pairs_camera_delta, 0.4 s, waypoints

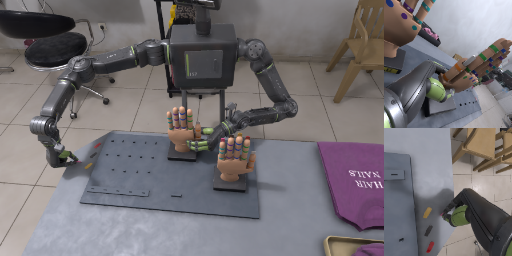R -490 138 1024, 40 27 88, -59 81 2, 0, tips 15 38 124, 17 51 125, 6 45 62, -10 43 56, -22 42 51. L -7 43 986, -98 4 21, 11 -74 66, 22, tips 15 -29 124, 23 -66 126, 7 -66 125, -11 -43 56, -22 -41 51. Base. Camera 871, -4 -66 -75

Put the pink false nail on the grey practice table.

R: position x=-6 y=+2 z=-8 grip=+19 thumb thumb_x=+0 thumb_y=-15 thumb_z=+0 index index_x=-2 index_y=+19 index_z=+0 middle middle_x=+0 middle_y=-1 middle_z=+5 ring ring_x=+0 ring_y=-1 ring_z=+3 little little_x=+1 little_y=-3 little_z=+3 | L: position x=-1 y=+2 z=+3 rotation rx=+0.1 ry=+0.3 rz=-0.1 grip=-15 thumb thumb_x=+0 thumb_y=-28 thumb_z=-11 index index_x=-2 index_y=+18 index_z=-6 middle middle_x=-1 middle_y=+15 middle_z=-6 ring ring_x=+0 ring_y=+0 ring_z=+0 little little_x=+0 little_y=+0 little_z=+0 | base forward=+0 left=+0 turn_left=+0.0
